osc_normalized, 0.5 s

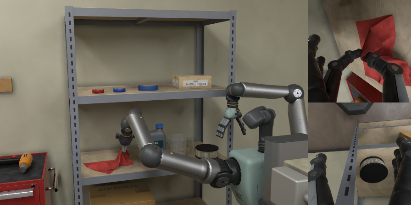R 302 36 189, 0 0 -100, 0 100 0, 126, tips 0 -75 145, 23 74 147, 0 74 147, -23 74 147. L 512 597 102, 69 -2 -73, -71 20 -68, 0, tips 0 13 143, 23 -77 145, 0 -1 146, -23 -77 145. Camera -1202 902 623, 95 -27 -15, -27 -96 -1

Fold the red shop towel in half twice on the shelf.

[0.003, -0.002, -0.001, 0.000, 0.000, 0.000, -1.00, 0.000, 0.000, 0.000, 0.000, 0.000, 0.000, 0.000, 0.000, 0.000, 0.000, 0.000, 0.000, 0.166, 0.001, -0.181, 0.037, 0.150, -0.054, 1.00, 0.000, 0.000, 0.000, 0.000, 0.000, 0.000, 0.000, 0.000, 0.000, 0.000, 0.000, 0.000]
